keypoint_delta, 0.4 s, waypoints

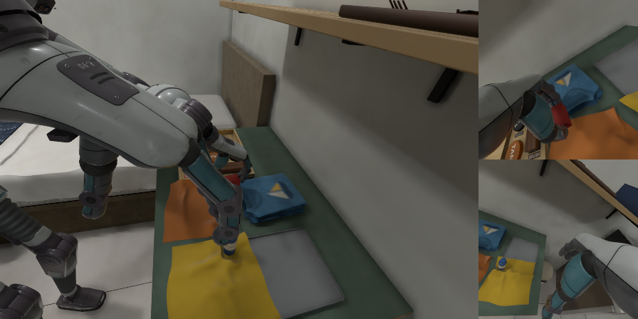R -73 195 160, 0 100 0, 100 0 -6, 119, tips 21 -14 152, 30 130 154, 6 130 155. L 14 491 563, 1 100 1, -93 1 -36, 50, tips 21 -22 153, 34 -92 154, 9 -93 154. Base. Camera 590, 5 59 81, 100 -8 0

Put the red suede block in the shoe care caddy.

R500500500500501500500501500t500500500i500500500 L375505599508500512484501491t501487498i499506499m500506499 B500500500
